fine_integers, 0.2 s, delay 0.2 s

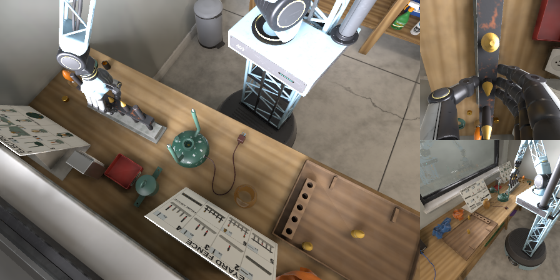R 633 -365 152, 6 2 -100, 97 23 6, 32, tips 0 -34 175, 30 21 178, 0 21 178, -30 21 178. Base. Camera 681 312 974, -22 -28 -93, -68 73 -6
63267,-36466,15158,19332,24326,730,3161,0,-3389,17494,3034,2085,17778,0,2103,17764,-3034,2136,17816,0,0,0

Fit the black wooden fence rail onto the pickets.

63257,-36499,14614,19321,24315,732,1677,0,-1059,16772,3034,891,17378,0,710,17266,-3034,1061,17440,-1,0,0
